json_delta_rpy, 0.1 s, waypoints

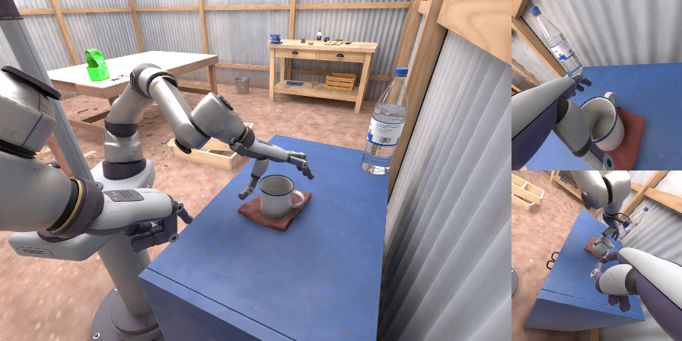R 458 -395 132, 4 4 -100, 57 82 6, 0, tips 36 86 104, 29 124 133, 6 27 83, -11 25 77. L 644 -132 64, 13 -12 -98, -86 -51 -5, 106, tips 17 41 116, 32 -145 114, 5 -145 115, -21 -146 111. Camera 658 -655 463, -11 83 -54, 99 12 -2

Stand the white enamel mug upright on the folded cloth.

{"right": {"position": {"x": -0.7, "y": -0.3, "z": 0.0}, "thumb": {"thumb_x": 0.0, "thumb_y": -0.1, "thumb_z": 0.0}, "index": {"index_x": 0.3, "index_y": 0.6, "index_z": -0.3}, "middle": {"middle_x": 0.0, "middle_y": -0.2, "middle_z": -0.1}, "ring": {"ring_x": 0.0, "ring_y": 0.2, "ring_z": -0.3}}, "left": {"position": {"x": -0.2, "y": 0.0, "z": 16.9}, "rotation": {"roll": 0.1, "pitch": 0.0, "yaw": 0.0}, "thumb": {"thumb_x": 0.1, "thumb_y": 0.3, "thumb_z": 0.5}, "index": {"index_x": 0.2, "index_y": 0.2, "index_z": 0.1}, "middle": {"middle_x": 0.0, "middle_y": 0.1, "middle_z": 0.2}, "ring": {"ring_x": -0.2, "ring_y": 0.8, "ring_z": 0.7}}}
